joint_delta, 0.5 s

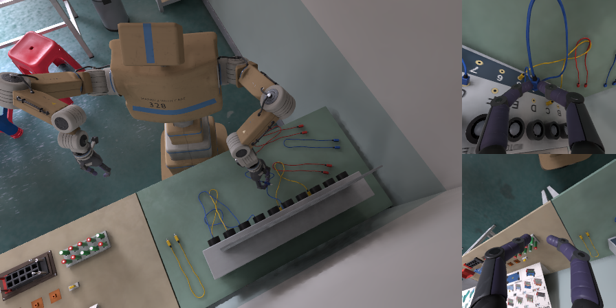R joints 148 39 -122 120 -75 28 89, 370 -299 1083, 20 -5 -98, 26 97 0, 25, tips 0 -21 146, 0 21 146. L joints 125 24 -135 108 -74 0 134, 439 367 958, 24 41 -88, -86 51 1, 6, tips 0 5 143, 0 -18 147. Torso joints 482. Base. Camera 730 169 2144, -34 4 -94, 11 99 1

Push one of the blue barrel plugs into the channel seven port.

R500500500500500500500501t500499500 L511562517525559438273494t500485491i500523490
